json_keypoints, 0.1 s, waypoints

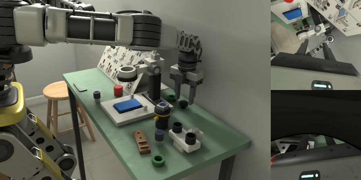R 570 -170 41, 0 0 -100, 37 -93 0, 50. L 394 48 230, 35 -84 -41, 82 7 57, 50. Base. Camera 78 -847 484, 36 82 -44, 92 -40 -1
{"right": {"points": [569.9, -169.9, 160.8, 556.6, -137.4, 40.8, 582.9, -202.4, 40.8]}, "left": {"points": [351.8, 148.6, 279.3, 422.8, 50.0, 250.2, 365.6, 45.1, 210.7]}, "base": [0.0, 0.0, 0.000]}

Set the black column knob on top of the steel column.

{"right": {"points": [569.0, -169.5, 142.8, 559.3, -135.8, 22.8, 580.8, -202.5, 22.9]}, "left": {"points": [352.4, 149.1, 279.9, 423.1, 50.1, 251.3, 365.9, 45.4, 211.6]}, "base": [-0.1, -0.1, 0.000]}
